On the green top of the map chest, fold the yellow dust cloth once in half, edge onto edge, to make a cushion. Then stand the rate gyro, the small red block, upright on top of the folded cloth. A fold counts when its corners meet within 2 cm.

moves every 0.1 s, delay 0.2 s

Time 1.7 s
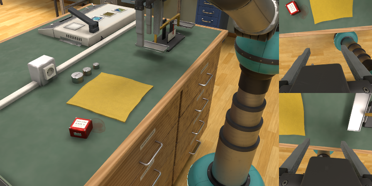C535 R513604507500600501551499586080e566551549 L505580431501600500551499586080e536528371

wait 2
L499502498501499500500
L497505495501496500500
L495508492502494499500
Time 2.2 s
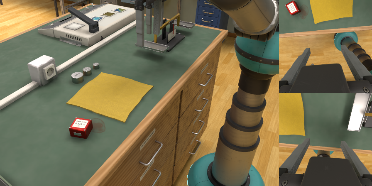C535 R513604507500600501551499586080e566551549 L505580431501600500551499586080e536528371

L494511491503493498500
L494515490504491498500e501521489
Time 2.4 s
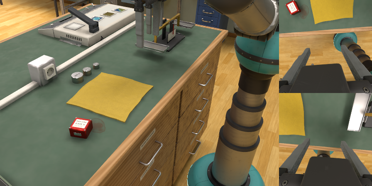C535 R513604507500600501551499586080e566551549 L505581430501600501549499587080e536529370

L494520490504490497500e501525488
L494524492504490497500e497531490
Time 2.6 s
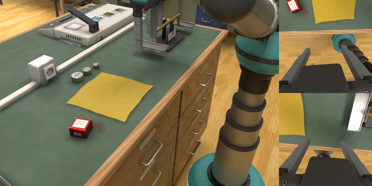C535 R513604507500600501551499586080e566551549 L504583428502600504544496590080e536534368

L494528496505490496500e495535492
L495532502505491495500e492538496
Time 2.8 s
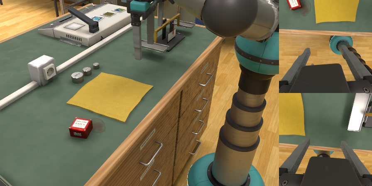C535 R513604507500600501551499586080e566552549 L502588426504600507537492592080e536539365

L497535508504492495500e489539500
L499536515503494494500e486541506
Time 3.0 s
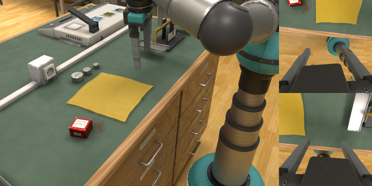C535 R513603507500600501551499586080e566551549 L501594425507599512530487595080e535547363

L501536523502496494500e481542512
L502535529501498495500e480540518
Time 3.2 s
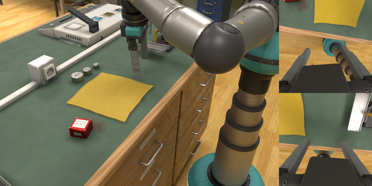C535 R513604507500600501551499586080e566552549 L500602426510598515523483596080e533556363

L503531536500501497500e478534523
L506528540499503498500e477530528
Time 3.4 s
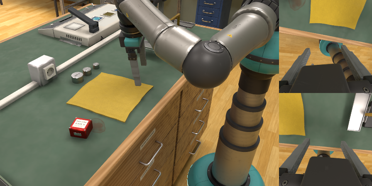C535 R513603507500600501551499586080e566551549 L501610431515597517519480596080e528565366

L507524542498505500500e476524533
L508520541497506502500e477519536
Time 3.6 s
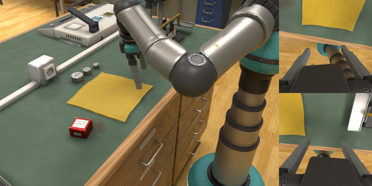C535 R513604507500600501551499586080e566551549 L501617439517597517519479596080e524573371

L508515540496507504500e478513538
L508511537496507505500e480506538
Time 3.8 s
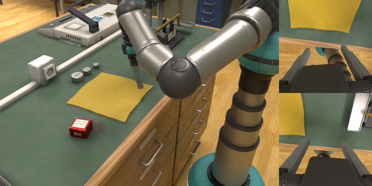C535 R513604507500600501551499586080e566551549 L503622448518597515523481595080e518579379

L506508533496507506500e483502534
L505506529496506506500e486500532
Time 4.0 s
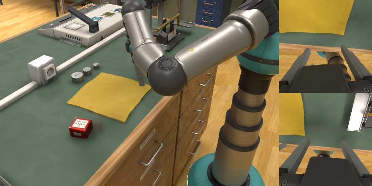C535 R513604507500600501551499586080e566551549 L505626457516598511529485595080e513582387

L505504525496506507500e488497529
L504502520497505507500e491496524
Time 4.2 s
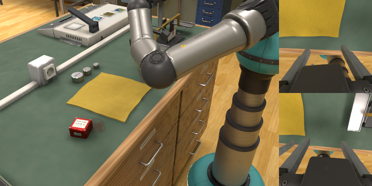C535 R513604507500600501551499586080e566552549 L507627465512599507534490593080e509583395

L503502515498504506500e494496518
L502501511499503504500e496496514
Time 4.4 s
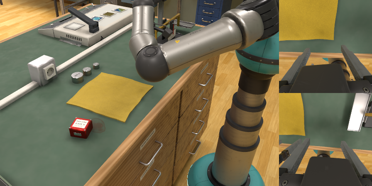C535 R513604507500600501551499586080e566551549 L508628471507600503539495592080e507582402

L501500507499502503500e497497508
hold
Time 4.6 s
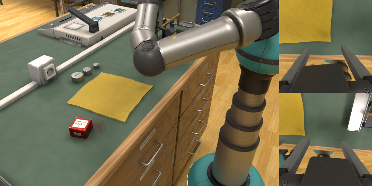C535 R513604507500600501551499586080e566551549 L508629474502600501542498591080e505581407

hold
R505496505 L499509500500500500481
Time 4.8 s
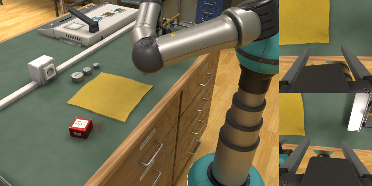C535 R513604507500600501551499586080e566551549 L509629476500600500544500590080e504580409

R511492511 L500520500500500500464
R516489516 L500528500
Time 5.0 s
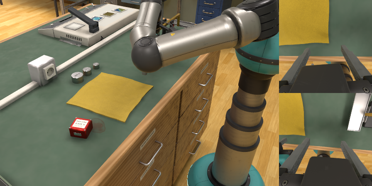C535 R513604507500600501551499586080e566552549 L509629476500600500544500590080e504580409

R518488518 L500531499
R515490515 L500527500
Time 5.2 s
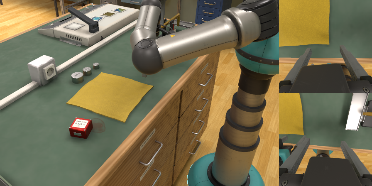C535 R516602509500600501551499586080e569551551 L509633476500600500544500590068e505582409

R510493510 L500519500
R505496505 L500509500
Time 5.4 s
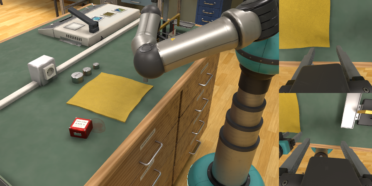C535 R520599513500600501551500586080e573550554 L509640476500600500544500590050e506585408

R502499502 L500503500
hold
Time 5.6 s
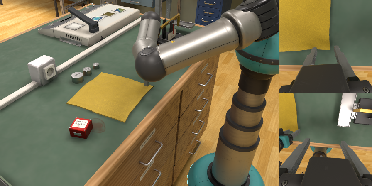C535 R522598516500600500551500586080e575549556 L509645476500600500544500590044e507587408

hold
L500500500500500500478
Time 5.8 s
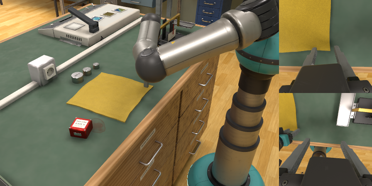C535 R522597516500600500551500586080e576549557 L509645476500600500544500590044e507587408

L500502500
L501504500
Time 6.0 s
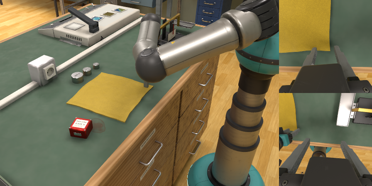C535 R523597516500600501551499586080e576549557 L509645476500600500544500590044e507587408

L501505500
L501506500
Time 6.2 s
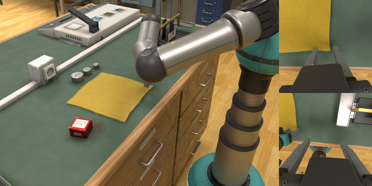C535 R523597516500600501551499586080e576549557 L509646476500600500544500590033e507588408

L501506500
L500505500
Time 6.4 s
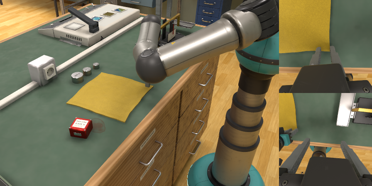C535 R522597516500600501551499586080e576549557 L509647476500600500544500590022e507588408

L500505500
L500506500
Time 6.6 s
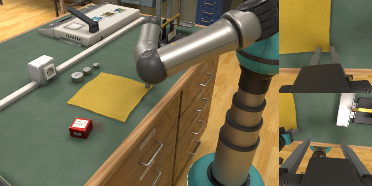C535 R522597516500600501551499586080e576549557 L509648476500600500544500590022e507589408

L500506500
L500500500
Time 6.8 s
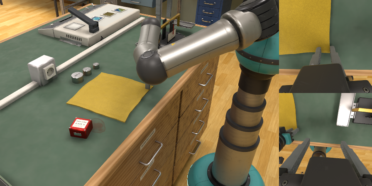C535 R522597516500600501551499586080e576549557 L509649476500600500544500590022e507589408

hold
hold
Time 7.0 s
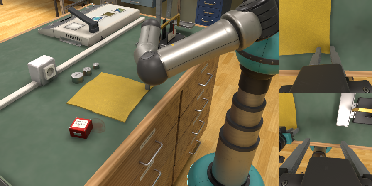C535 R523597516500600501551499586080e576549557 L509650476500600500544500590022e508589408

hold
hold
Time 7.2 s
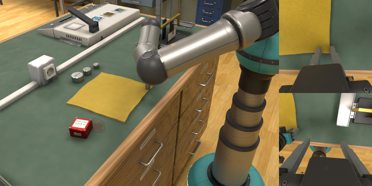C535 R522597516500600501551499586080e576549557 L509650476500600500544500590022e508589408

hold
L500501500500500500497
hold
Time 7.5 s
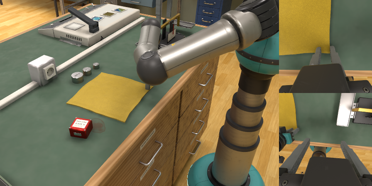C535 R522597516500600501551499586080e576549557 L509650476500600500544500590022e508589408

L500502499500500500490
L499502498500500500490
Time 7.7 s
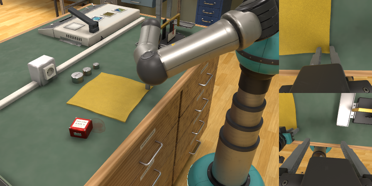C535 R523597516500600501551499586080e576549557 L509650476500600500544500590019e508589408

L499503497500500499495
L498503496
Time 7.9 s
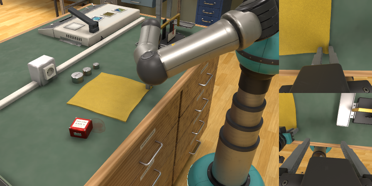C535 R523597516500600501551499586080e576549557 L509650476500600500544500590010e508589408

L498503494
hold
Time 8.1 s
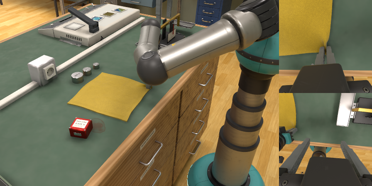C535 R523597516500600501551499586080e576549557 L509650475500600500544500590004e508589407

L499503497
hold
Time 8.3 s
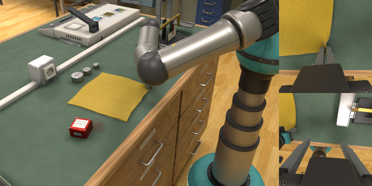C535 R523597516500600500551499586080e576549557 L508650475500600500544500590004e508589406

hold
L497491493503500499500
L494480486507500497500
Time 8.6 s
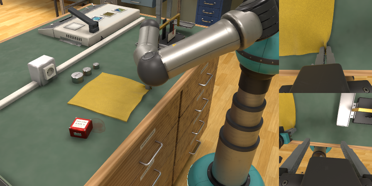C535 R523597516500600500551499586080e576549557 L508650474500600500544499590004e508589406

L490472480510500496500
L488471475511500495500
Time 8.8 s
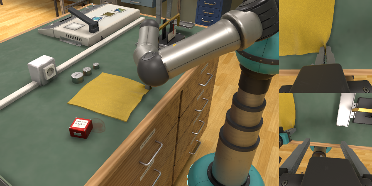C535 R522597516500600500551499586080e576549557 L508648473501600502544498590004e508588404

L486475470511500494500
L484481465510500495500
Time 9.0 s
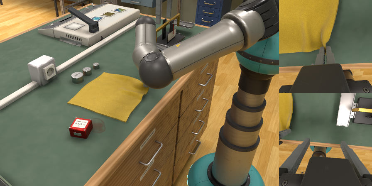C535 R522597516500600500551499586080e576549557 L506642469504599509543490589004e510584396

L483488462509500496500
L482492462509500496500
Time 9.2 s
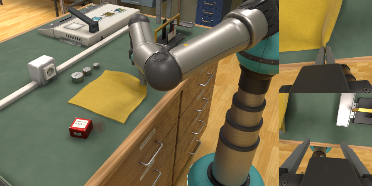C535 R522597516500600500551500586080e576549557 L503637462509598518543480588004e513579386

L482497462508501496500
L482502462508501496500
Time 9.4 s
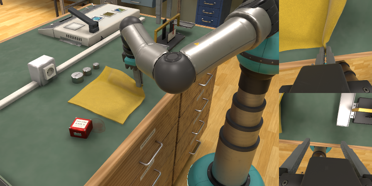C535 R522597516500600500551499586080e576549557 L499634454512596525542473587004e518574377

L483508463509500495500
L484513465510500495500
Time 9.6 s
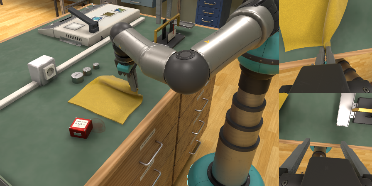C535 R522597516500600500551499586080e576549557 L494633446515594531541466585004e523570371

L487516471508500497500
L490516479505500498500
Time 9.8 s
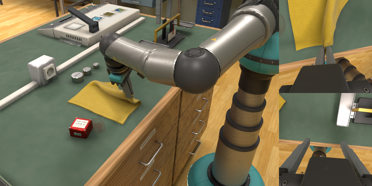C535 R522597516500600500551500586080e576549557 L491634437518591537539458582004e527568368

L495510489
L499504496
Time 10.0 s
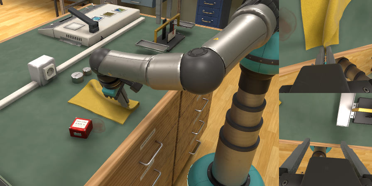C535 R522597516500600501551499586080e576549557 L487638431521588543538452579004e528567366

hold
hold
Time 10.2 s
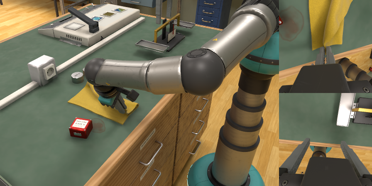C535 R522597516500600501551499586080e576549557 L486640428522586545537450578004e528568367

L500506498
L499512496
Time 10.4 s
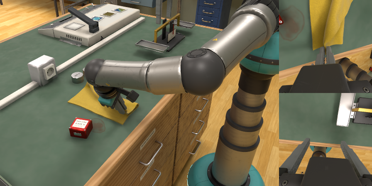C535 R523597516500600501551499586080e576549557 L486640428522587545537450578004e528568367

L499514496
L499513496500501500512
